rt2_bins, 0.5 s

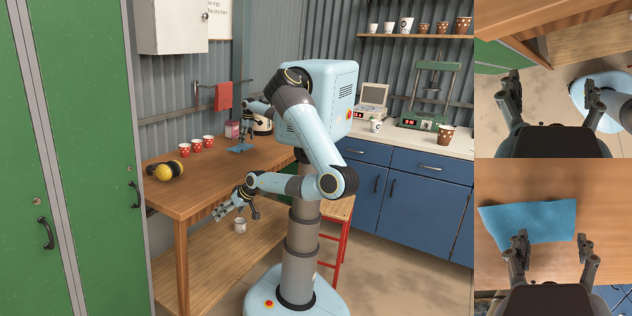R 580 -386 840, 2 -2 -100, -2 -100 2, 84. L 207 291 778, 56 2 -83, -22 -96 -18, 104. Camera -463 1165 1449, 54 -76 -36, -81 -59 2

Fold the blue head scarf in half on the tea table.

0 125 144 154 138 118 67 40 128 128 128 128 128 128 0
